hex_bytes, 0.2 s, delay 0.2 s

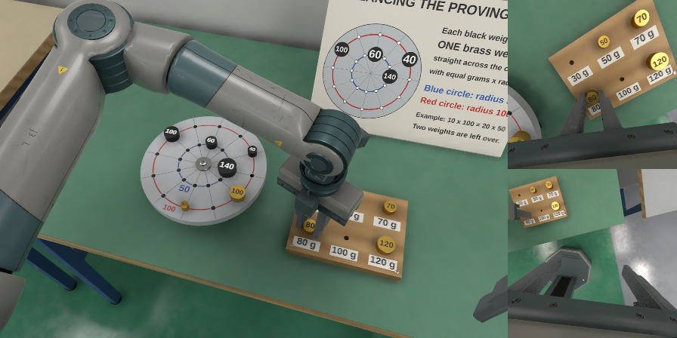R 278 415 57, 0 100 0, 79 0 -62, 128. L 89 685 316, 0 100 0, 79 0 -61, 25. Base. Camera 721, -2 84 54, 100 2 0

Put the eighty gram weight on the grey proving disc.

8008008008008008000007FD7E16B5800800800FFF800800800
